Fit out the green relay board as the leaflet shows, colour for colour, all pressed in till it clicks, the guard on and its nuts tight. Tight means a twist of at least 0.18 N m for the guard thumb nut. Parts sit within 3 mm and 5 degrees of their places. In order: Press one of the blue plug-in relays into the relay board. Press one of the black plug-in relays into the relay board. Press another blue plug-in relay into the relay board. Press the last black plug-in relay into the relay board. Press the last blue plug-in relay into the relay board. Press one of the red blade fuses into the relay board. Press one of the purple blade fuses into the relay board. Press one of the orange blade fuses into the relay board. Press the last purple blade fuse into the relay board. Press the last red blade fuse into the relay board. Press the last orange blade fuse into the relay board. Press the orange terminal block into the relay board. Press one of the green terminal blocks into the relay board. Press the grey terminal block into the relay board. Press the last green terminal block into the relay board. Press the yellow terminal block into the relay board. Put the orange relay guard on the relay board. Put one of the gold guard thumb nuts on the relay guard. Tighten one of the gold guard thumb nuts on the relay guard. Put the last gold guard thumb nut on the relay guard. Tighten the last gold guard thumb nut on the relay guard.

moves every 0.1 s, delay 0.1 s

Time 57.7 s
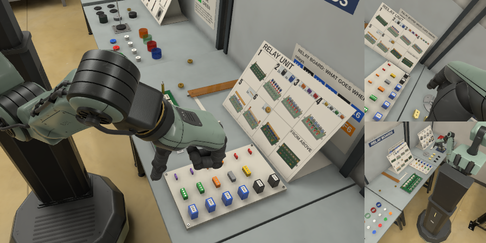C544 R503605333500600500593500538081t520487647i520621650m508553589r487548580e416596358

B553503561
B551503558
B547503557
B543503552
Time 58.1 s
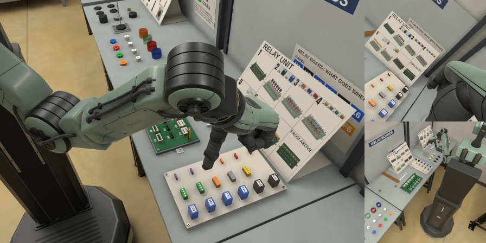C544 R526606343499600500584500555081t520487647i520621650m508553589r487548580e435596351

B540502546
R499499501 B535502539
B529502534
B523501527
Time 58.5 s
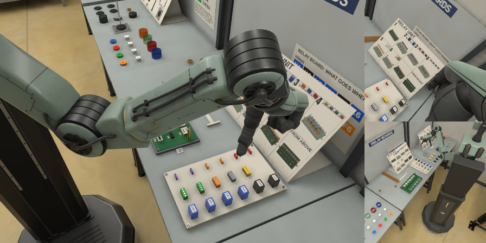C544 R541606353499600500575501566081t520487647i520621650m508553589r487548580e451595348

R499499501 B517501518
R499499500 B510501512
R498499499 B504501506
hold
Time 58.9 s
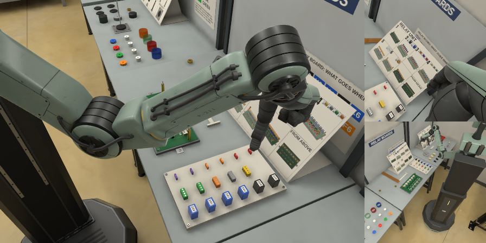C544 R546606356499600500572501570081t520487647i520621650m508553589r487548580e458595346

hold
hold
hold
hold
